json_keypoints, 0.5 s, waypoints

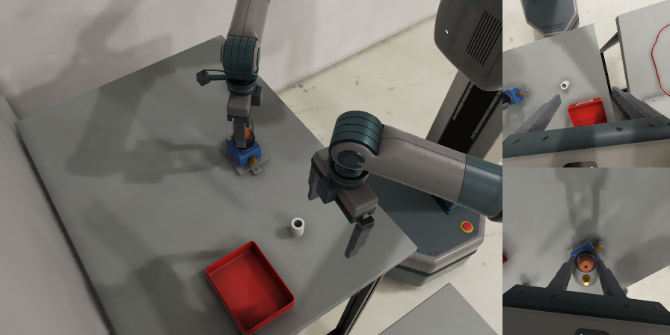R 712 -80 96, 0 0 -100, -56 -83 0, 54. L 688 279 212, 0 0 -100, 0 100 0, 128. Camera 1019 608 1041, -24 -51 -82, -90 44 0
{"right": {"points": [712.5, -79.8, 215.9, 733.0, -49.4, 95.7, 691.4, -111.0, 96.0]}, "left": {"points": [687.9, 279.1, 332.2, 687.6, 353.0, 212.1, 687.8, 205.0, 212.3]}}

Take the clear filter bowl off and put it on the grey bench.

{"right": {"points": [713.0, -113.6, 290.4, 739.8, -98.0, 170.2, 685.2, -130.0, 170.6]}, "left": {"points": [687.7, 279.5, 332.2, 687.4, 353.4, 212.2, 687.5, 205.4, 212.3]}}
